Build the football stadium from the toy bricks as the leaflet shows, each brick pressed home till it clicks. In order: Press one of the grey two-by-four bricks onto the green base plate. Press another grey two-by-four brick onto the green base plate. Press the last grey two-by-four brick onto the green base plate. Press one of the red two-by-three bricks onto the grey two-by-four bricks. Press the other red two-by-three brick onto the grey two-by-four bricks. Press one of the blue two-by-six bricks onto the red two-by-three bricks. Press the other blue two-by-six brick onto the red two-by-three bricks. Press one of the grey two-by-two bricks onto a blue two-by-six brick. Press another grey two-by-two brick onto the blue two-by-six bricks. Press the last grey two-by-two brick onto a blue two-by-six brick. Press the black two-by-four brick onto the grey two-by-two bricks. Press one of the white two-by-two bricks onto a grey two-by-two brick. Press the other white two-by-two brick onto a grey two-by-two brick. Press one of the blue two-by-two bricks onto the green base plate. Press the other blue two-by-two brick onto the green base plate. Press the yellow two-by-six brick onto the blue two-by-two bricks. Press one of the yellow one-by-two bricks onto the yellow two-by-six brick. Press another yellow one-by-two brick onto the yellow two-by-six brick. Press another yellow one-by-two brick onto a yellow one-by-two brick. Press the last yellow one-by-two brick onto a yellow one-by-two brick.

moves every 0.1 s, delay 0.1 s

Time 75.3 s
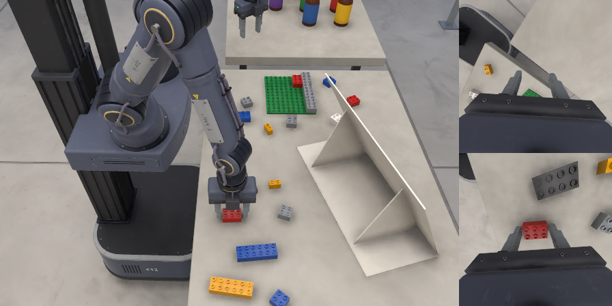C548 R497708384500600500600500503056e474575394 L514682556500600500584500555055e458569558

R499499500500500500490
R500499500500500500490
R499500500500500500490
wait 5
R500489500500497500500
R501478501500493500500
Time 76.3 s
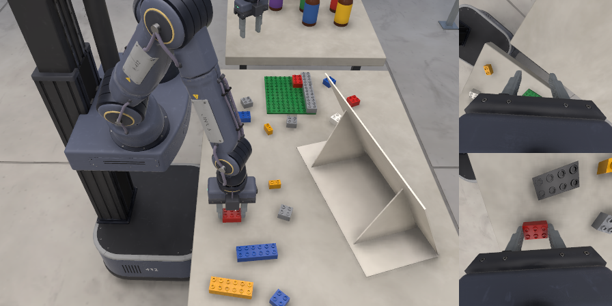C548 R497708384500600500600500503046e474575394 L514682556500600500584500555055e458569558

R505472510500488500500e473485506
R510474521500484500500
R515483531500483500500
R518493538500484500500
R521499542500485500500
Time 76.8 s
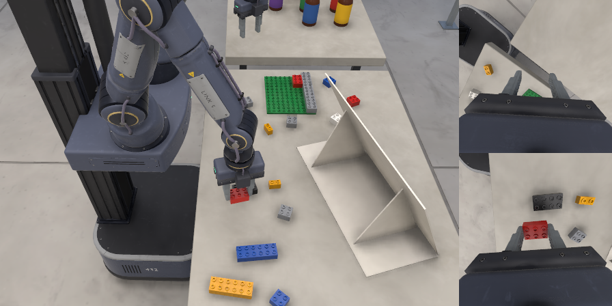C548 R502696393500600500596500527046e465569399 L514682556500600500584500555055e458569558

R521500543500485500500
R520500542501485500500
R520500541501485499500
R520500541501485499500
R520499542500485500500
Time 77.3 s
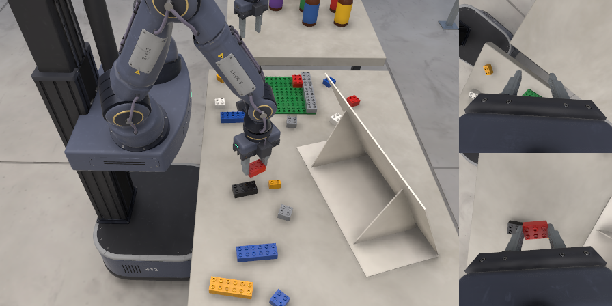C548 R512697413500600500587500550046e473570408 L514682556500600500584500555055e458569558

R520499541500485500500
R521500542500485500500
R521500542501485499500
R520499542501485499500
R520498542501485500500
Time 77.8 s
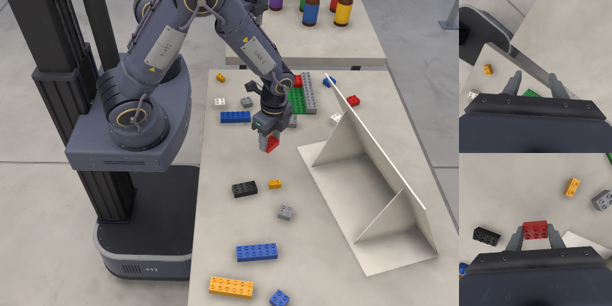C548 R525697437500600500568500573046e482574419 L514682556500600500584500555055e458569558

R521499541500485500500
R521499541500485500500
R521499541500485499500
R521499541500485499500
R521500540501485500500
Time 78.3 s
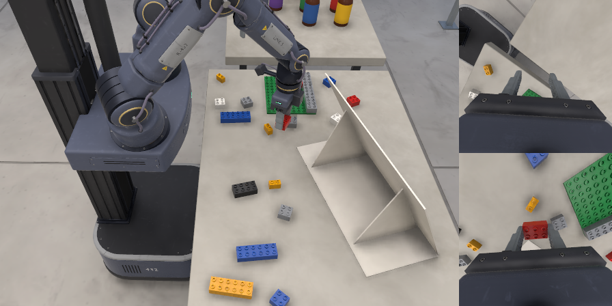C548 R536696459500600500545500589046e490580430 L514682556501600500584500555055e458569558

R522500541501485500500
R521500541500485500500
R520499543500485499500
R520500540500486499500
R518504535501486499500
